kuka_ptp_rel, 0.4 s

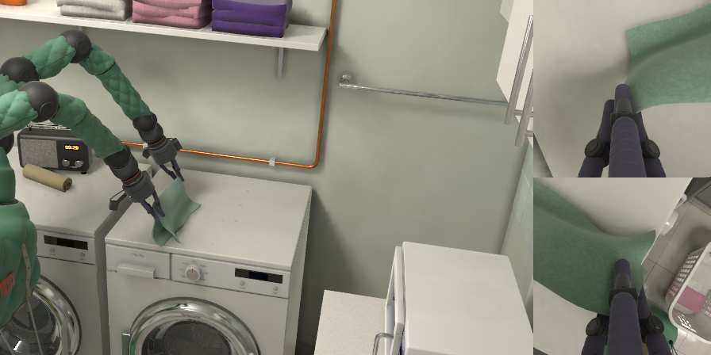R joints -57 68 16 72 -60 28 44, 430 390 941, 43 22 -88, 83 -48 28, 13. L joints 57 20 24 87 32 10 -88, 415 662 942, 43 19 -88, 8 -98 -17, 9. Torso joints 318. Camera 998 -1273 1916, -13 89 -43, 98 17 6

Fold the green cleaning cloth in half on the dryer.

R: PTP_REL {A1 -3.41, A2 -5.04, A3 14.24, A4 -3.97, A5 -18.40, A6 2.98, A7 19.96}
R: GRIP(7.1)
L: PTP_REL {A1 5.14, A2 -13.39, A3 29.35, A4 -17.13, A5 26.29, A6 7.01, A7 -27.54}
L: GRIP(7.4)
SET_torso({t1 1.3})
